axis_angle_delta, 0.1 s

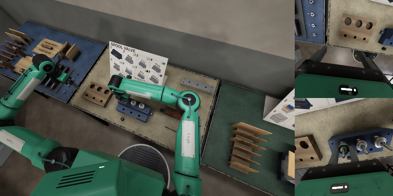R 481 191 119, 0 0 -100, -10 -99 0, 34. L 434 519 232, 0 0 -100, -10 -100 0, 110. Base. Camera 209 -113 942, 36 18 -92, 31 -95 -7

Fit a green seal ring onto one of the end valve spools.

right position: 0.0 0.0 -0.4; rotation: -0.71 0.70 0.02 0.1; gripper: 4.9
left position: 0.1 0.0 0.0
base: 0.0 0.0 0.0
